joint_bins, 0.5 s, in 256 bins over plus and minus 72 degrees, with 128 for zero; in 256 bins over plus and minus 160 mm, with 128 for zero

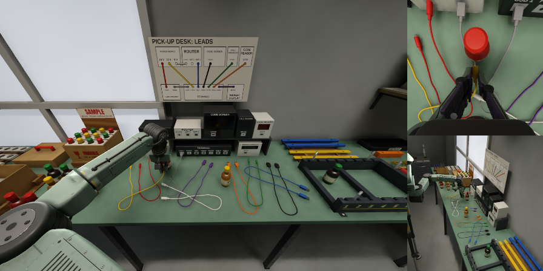R joints -74 94 86 103 -85 -85 -36, 740 205 60, 21 8 -98, 10 -99 -6, 11. Torso joints 610. Base. Head 0 33. Camera 245 0 580, 84 0 -54, 0 -100 0

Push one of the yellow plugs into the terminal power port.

154 129 128 111 126 129 124 0 128 128 128 128 128 128
